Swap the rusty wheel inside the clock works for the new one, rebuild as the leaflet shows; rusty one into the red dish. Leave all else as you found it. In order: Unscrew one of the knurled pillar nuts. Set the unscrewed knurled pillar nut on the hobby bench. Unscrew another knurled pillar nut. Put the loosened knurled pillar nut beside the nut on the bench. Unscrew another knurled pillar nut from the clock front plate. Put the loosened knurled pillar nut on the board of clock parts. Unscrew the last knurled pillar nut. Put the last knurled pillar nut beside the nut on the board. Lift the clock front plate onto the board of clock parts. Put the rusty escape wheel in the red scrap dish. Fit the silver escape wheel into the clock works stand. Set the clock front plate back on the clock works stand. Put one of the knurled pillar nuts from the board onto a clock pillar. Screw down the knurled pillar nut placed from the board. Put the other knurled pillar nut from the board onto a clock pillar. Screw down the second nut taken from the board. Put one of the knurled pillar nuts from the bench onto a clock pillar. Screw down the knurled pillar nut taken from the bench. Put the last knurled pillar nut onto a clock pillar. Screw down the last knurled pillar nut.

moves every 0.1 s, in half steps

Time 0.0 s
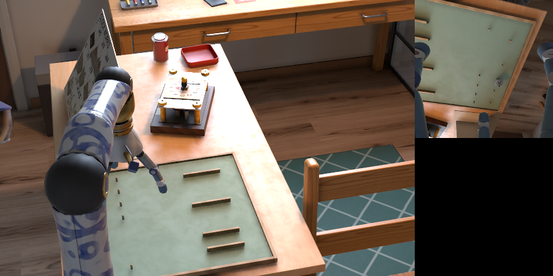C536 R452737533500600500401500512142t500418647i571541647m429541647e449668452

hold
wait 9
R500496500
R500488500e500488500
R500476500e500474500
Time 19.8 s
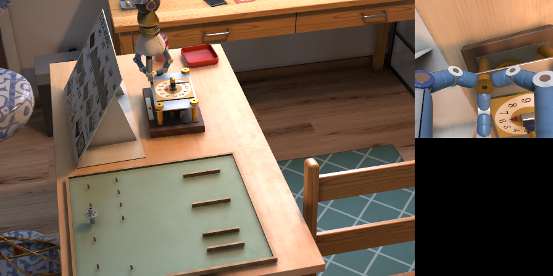C536 R453773703500600499588499453018t500483631i515510633m486508632e393662677

R500496503500388500500
R500498503502388501500t500506495i488491491
R499498502502388501500m510498494
R497498503500386500500
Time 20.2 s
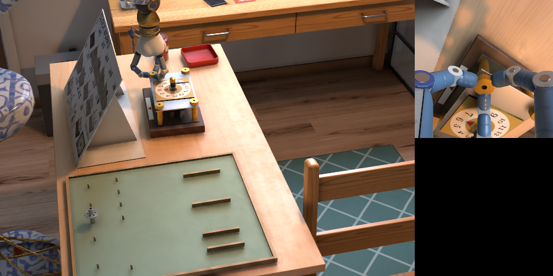C536 R453773703501600500594499535018t500483631i515509632m486508632e396662670

R497498503499388502500
R496496502499388502500
R496496502499386502500
R496496502500388500500
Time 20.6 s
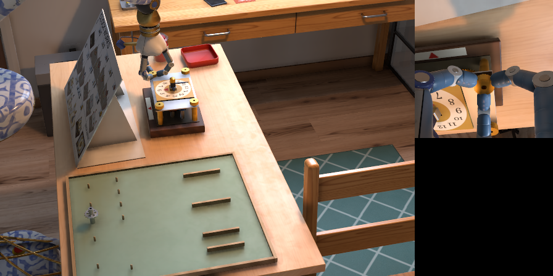C536 R454773703501600500536500593018t500482632i515509632m486508632e399663664

R494498500502388501500
R496498499499388502500m510499495
R496498499499386502500
R496496499500388500500
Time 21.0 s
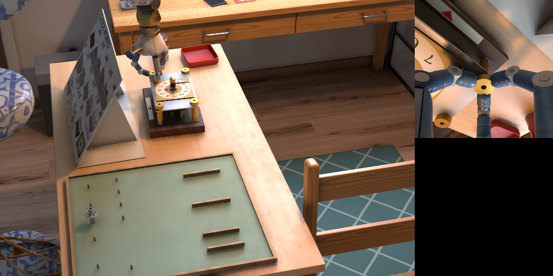C536 R453773704500600500454500589018t500482632i515509632m486508632e403665658

R496498499500388500500
R496498499500388500500
R497496497497388500500
R497496497498386499500
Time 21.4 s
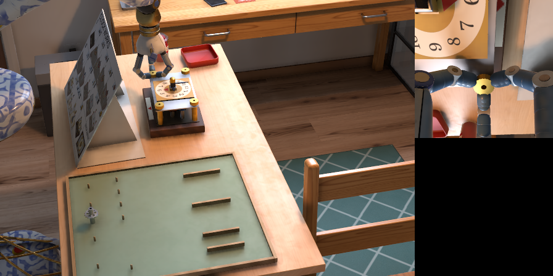C536 R453772704500600500403500525019t500482632i515509632m486508632e406668652

R498496499500386500500
R498496499500412500500
R498496499500458500500
hold
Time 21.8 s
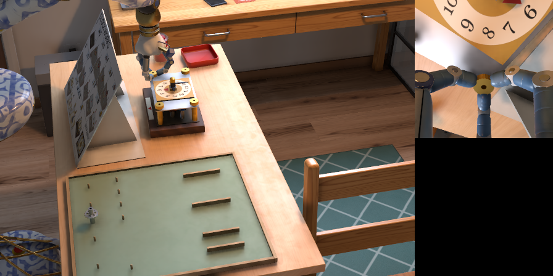C536 R453772704500600500403500474019t500482632i515509632m486508632e407671649

Rt500506496i490493493m508501497
Rt500504497i492494494m506501497
Rt500502499i496497498m503500499
R501498498500502500500t500500499i499500500m500499500
R501498498500530500500t500499500i501500500m499500500
R500498497500576500500t500498499i501500499e494490510
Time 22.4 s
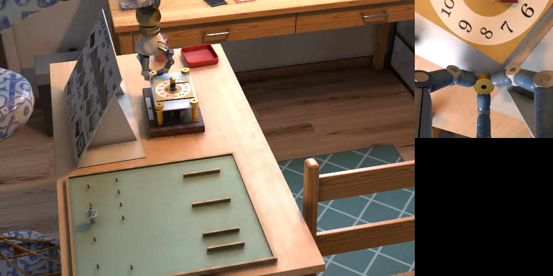C536 R453772704500600500401500484021t500481632i516509633m485509633e407670649

R498500499500608500500i501501499m499501499
R499500502500618500500t500497499i502502499m498501499
R500498500500620500500t500496500i504503500m494503499
R500498500500618500500t500497501m493503500
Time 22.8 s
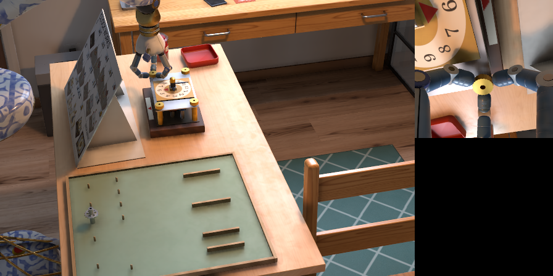C536 R453772704500600500423500563027t500477631i518511632m482511632e404667654

R499498502500618500500t500498501m496502500
R499500502500618500500t500499501
R498500499500618500500
R498500499500620500500
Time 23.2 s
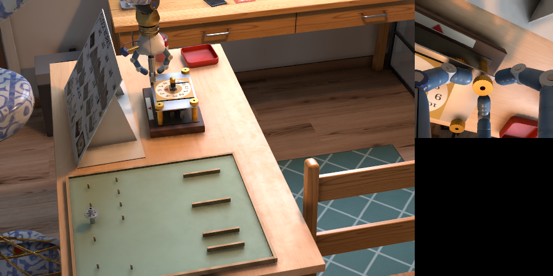C536 R453772704501600500501500600033t500475632i521512633m478513632e401663661

R501498498500620500500
R503500500500618500500
R502500501500618500500
R500498500500618500500
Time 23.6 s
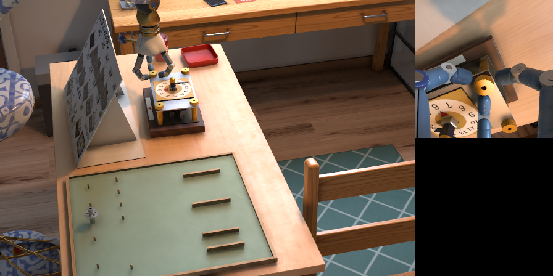C536 R453772703500600500579500561033t500475632i521512633m478513632e398662668

R500498500500618500500
R500500500500618500500
R500500500500618500500
R500498500501618498500
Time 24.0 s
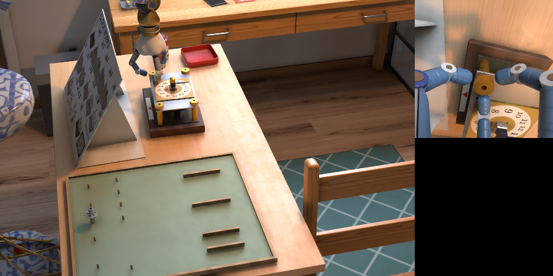C536 R453772703500600500597500477033t500475632i521512633m478513632e394662674

R498498499501618498500
R498500499500620500500
R499500502500618500500
R500500500500618500500
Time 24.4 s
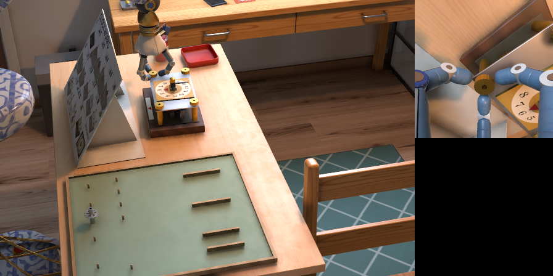C536 R453772704500600500543500410033t500475632i521512633m478513632e391662681

R498500499500620500500
R500500500500620500500
R500500500500618500500
R500498500500618500500e488510524
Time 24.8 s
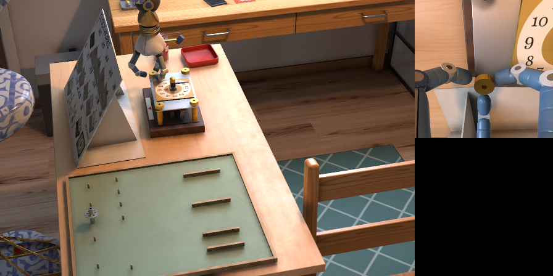C536 R453772704500600501456500410033t500475632i521512633m478513632e387664688

R500500500500590500500
R501500498500544500500
hold
hold
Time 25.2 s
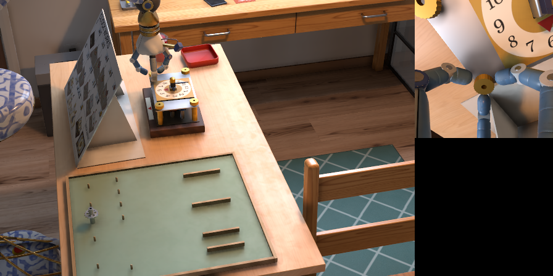C536 R453772704500600501423500436033t500475632i521512633m478513632e386665690

Rt500503500i498499500m502499500
Rt500506500i496497500m504498500
R498502499
Rt500504500i496497500m504498500
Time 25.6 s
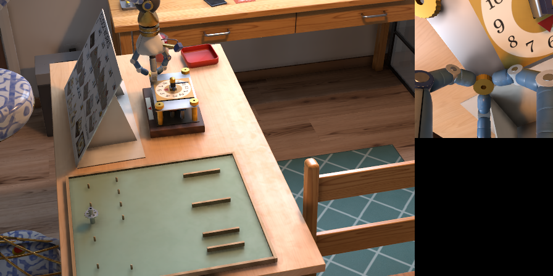C536 R453772704500600501424500436025t500480633i518510633m481511632e386665690

Rt500500501i496498500m504498500
Rt500498500i499500500m504498500
Rm504497501
Rm504497500
Rt500503499i496498498m502498498
Rt500505498i493496496m504497496
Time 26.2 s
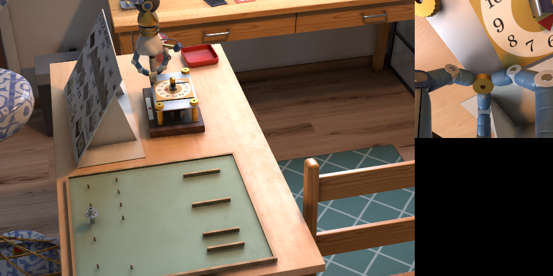C536 R453772704500600501424500435022t500479633i517509633m486508633e386665690

R502500501500492500500t500506497i492496495m505497495
R500498500500452500500t500506497i491495495m506496495
R500498500498406499500m507496495
R500498500500384500500i491494494
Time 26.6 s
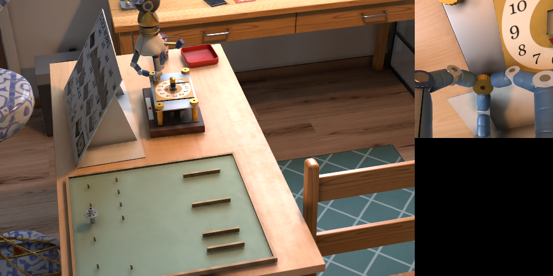C536 R453772703500600500451500413019t500481632i515509632m485508632e387664687

R499498502500380500500t500506497i491494494m509496495
R499498502500380500500t500507496i489493493m510495494
R499498502500382500500i489493492m510494493
R499498502500382500500t500507496
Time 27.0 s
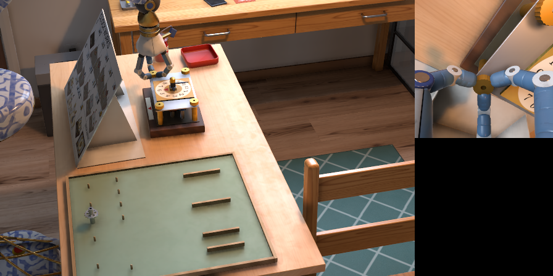C536 R453772703500600500538500407019t500482632i515509632m486509632e391662681

R497498500500380500500m510494493
R497498500500380500500
R497498500500382500500
R497498500499380502500
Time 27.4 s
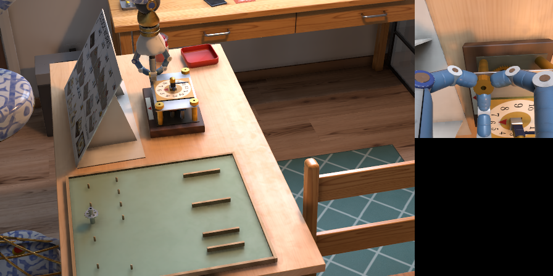C536 R453772703501600500596499472019t500482632i515509632m486509632e394661674

R497498500499380502500
R497498500500380500500
R497498497500382500500
R497498497500380500500
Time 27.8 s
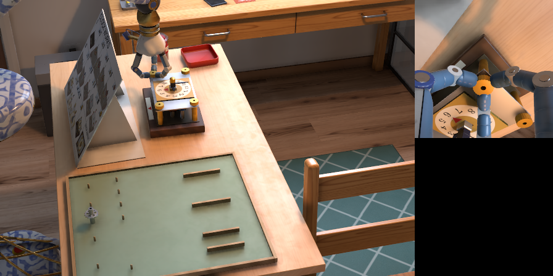C536 R453772703501600500582500557019t500482632i515509632m486509632e397662668

R497498497500380500500
R498498499500380500500
R498498499499380502500
R498498499499380502500
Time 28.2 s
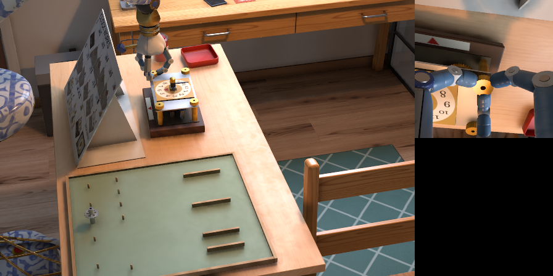C536 R453772704500600500506500600019t500482632i514509632m485508632e401664661

R498498499500382500500
R498498499500382500500m511495493
R500498500500380500500
R500498500500380500500
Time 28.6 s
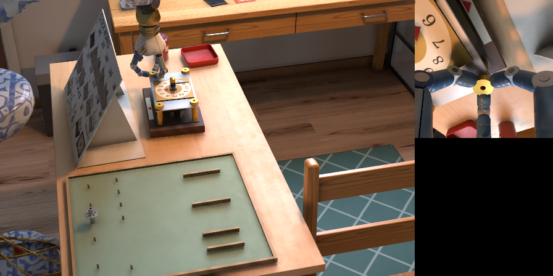C536 R453772704500600500434500575019t500482632i514509632m485508632e404666655

R500498500500380500500
R500498500500380500500
R500498500500388500500
R500498500500430500500
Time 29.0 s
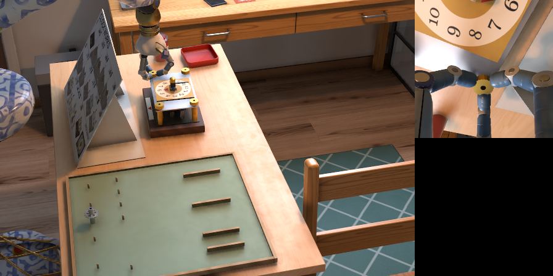C536 R453772704500600500401500485019t500482632i515509632m486509632e407670649

hold
hold
R500498503502500501500i488495492m511495493
hold
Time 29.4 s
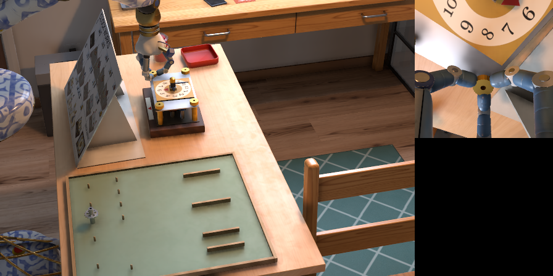C536 R453772704500600500403500475019t500482632i515509632m486509632e407671648

hold
R500498500500502500500t500505497i491495495m508496495
R500498500500512500500t500502499i497498499m503499499e501500498
R500498500500554500500t500499500i501500500m499500500
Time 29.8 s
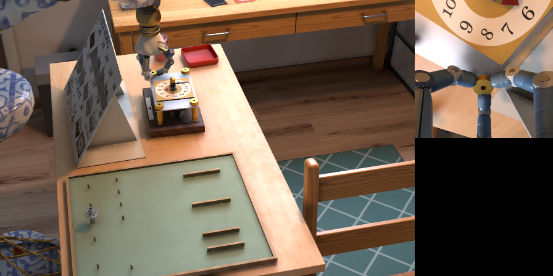C536 R453772704500600500402500478019t500482632i515509633m486509632e408671648

R500498500500596500500t500498500m499500500
R500500500500614500500i501501499m498500499
R500500500500618500500t500497499i501501499m498500499
R500498500500620500500t500495500i505503500m495502500
